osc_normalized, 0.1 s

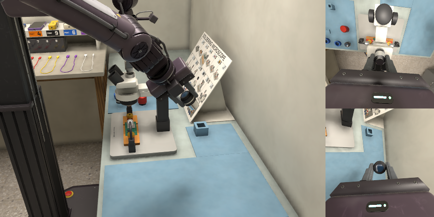R 424 -252 278, 56 35 -75, 80 0 60, 35. L 272 5 293, 0 0 -100, 2 -100 0, 31. Base. Camera 269 -968 655, 10 86 -49, 99 -12 -1

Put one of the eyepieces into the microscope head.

[0.000, 0.000, 0.000, 0.000, 0.000, 0.000, 0.67, 0.003, -0.001, -0.009, 0.000, 0.000, 0.000, 0.74, 0.000, 0.000, 0.000]
